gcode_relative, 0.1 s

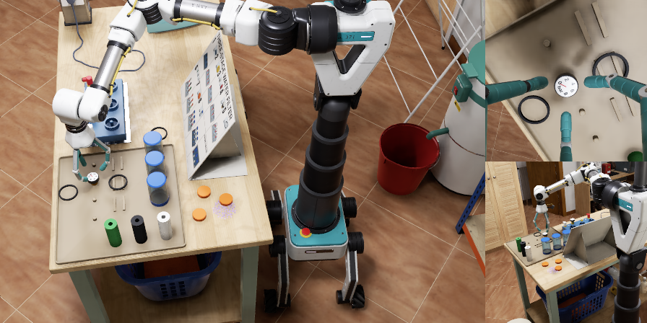R 161 -780 932, 0 0 -100, 76 65 0, 54, tips 0 -33 199, 29 17 199, -29 17 200. Base. Camera 1321 -378 2414, -62 4 -78, 5 100 1

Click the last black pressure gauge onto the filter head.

G91 G1 X-0.5 Y-0.9 Z-8.0 A0.0 B0.0 C0.0 S53.9
